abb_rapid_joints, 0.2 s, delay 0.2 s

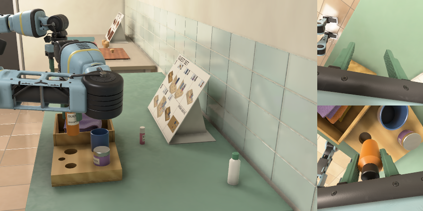R joints 110 40 -78 128 91 -99 54, 377 -143 971, 1 0 -100, 56 -83 0, 40. L joints 128 52 -96 98 -82 93 -44, 518 298 1004, -1 1 -100, 100 0 -1, 61. Torso joints 418. Base. Camera -52 -1186 1391, 56 76 -33, 81 -59 2
T_ROB_R: MoveAbsJ [110.1,40.4,-78.3,128.1,91.5,-99.0,53.7], vmax, fine, tool0;
T_ROB_R: g_MoveTo 40.0;
T_ROB_L: MoveAbsJ [127.5,51.9,-95.9,97.9,-82.1,93.1,-44.2], vmax, fine, tool0;
T_ROB_L: g_MoveTo 61.0;
Set_torso [417.6];
Set_base [0.0,0.0,0.0];

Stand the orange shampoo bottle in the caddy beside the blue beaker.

T_ROB_R: MoveAbsJ [104.3,38.2,-82.7,128.4,83.2,-95.4,53.7], vmax, fine, tool0;
T_ROB_R: g_MoveTo 31.9;
T_ROB_L: MoveAbsJ [127.5,52.0,-95.9,98.0,-82.1,93.1,-44.3], vmax, fine, tool0;
